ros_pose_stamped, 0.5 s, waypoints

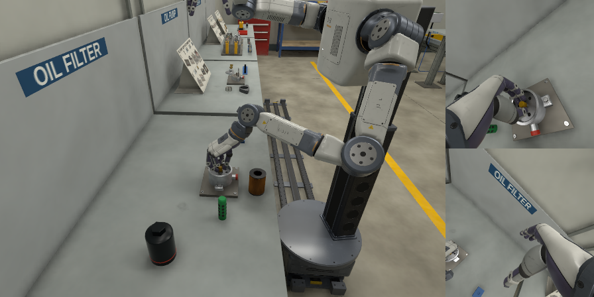R 557 6 534, 0 0 -100, 100 0 0, 96, tips 15 -12 123, 21 106 124, 4 106 125, -13 107 122, -28 104 102. L 546 204 68, -2 2 -100, -100 0 2, 12, tips 15 -31 125, 24 -58 125, 6 -58 125, -10 -43 56, -22 -42 51. Base. Camera 599 944 618, -7 -84 -54, -100 9 -1
right_pose: {position: {x: 0.5566, y: 0.0062, z: 0.5337}, orientation: {x: -0.707, y: -0.707, z: 0.000, w: 0.000}}
right_gripper: {position: 0.0960}
right_thumb: {thumb_x: 0.0150, thumb_y: -0.0119, thumb_z: 0.1231}
right_index: {index_x: 0.0211, index_y: 0.1056, index_z: 0.1242}
right_middle: {middle_x: 0.0040, middle_y: 0.1062, middle_z: 0.1253}
right_ring: {ring_x: -0.0125, ring_y: 0.1067, ring_z: 0.1216}
right_little: {little_x: -0.0281, little_y: 0.1044, little_z: 0.1022}
left_pose: {position: {x: 0.5465, y: 0.2044, z: 0.0684}, orientation: {x: 0.707, y: -0.707, z: -0.014, w: 0.001}}
left_gripper: {position: 0.0117}
left_thumb: {thumb_x: 0.0153, thumb_y: -0.0312, thumb_z: 0.1247}
left_index: {index_x: 0.0239, index_y: -0.0579, index_z: 0.1249}
left_middle: {middle_x: 0.0064, middle_y: -0.0577, middle_z: 0.1251}
left_ring: {ring_x: -0.0098, ring_y: -0.0431, ring_z: 0.0564}
left_little: {little_x: -0.0221, little_y: -0.0420, little_z: 0.0512}
base: {forward: 0.0000, left: 0.0000, turn_left: 0.000}

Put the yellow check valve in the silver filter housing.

left_pose: {position: {x: 0.5502, y: 0.2871, z: 0.1072}, orientation: {x: 0.745, y: -0.667, z: -0.007, w: 0.002}}
left_gripper: {position: 0.0286}
left_thumb: {thumb_x: 0.0153, thumb_y: -0.0217, thumb_z: 0.1244}
left_index: {index_x: 0.0240, index_y: -0.0704, index_z: 0.1251}
left_middle: {middle_x: 0.0064, middle_y: -0.0709, middle_z: 0.1250}
left_ring: {ring_x: -0.0097, ring_y: -0.0414, ring_z: 0.0615}
left_little: {little_x: -0.0216, little_y: -0.0398, little_z: 0.0557}
base: {forward: 0.0000, left: -0.0002, turn_left: 0.000}
